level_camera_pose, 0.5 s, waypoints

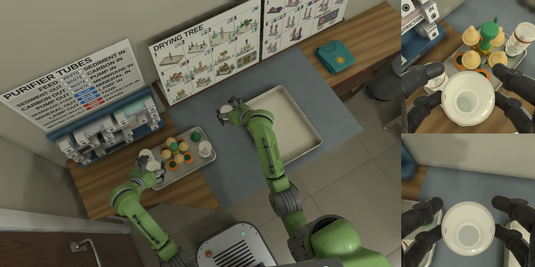R 102 1144 501, -41 75 52, 78 -1 63, 52, tips 18 -34 147, 18 34 147, -18 34 147, -18 -34 147. L -190 1135 263, 23 75 63, 94 -1 -34, 51, tips 18 33 147, 18 -34 147, -18 -34 146, -18 35 147. Base. Camera 1397, 0 95 33, 100 1 0
R525786375459575552578499563052t500500500i500500500m500500500r500500500 L453784316523575563594499466051t500500500i500500500m500500500r500500500 B500500500

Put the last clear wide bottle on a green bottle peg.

R494784365449574544565500576052m500494499r500507499 L449789316519575564596500471051m500507499r500491498
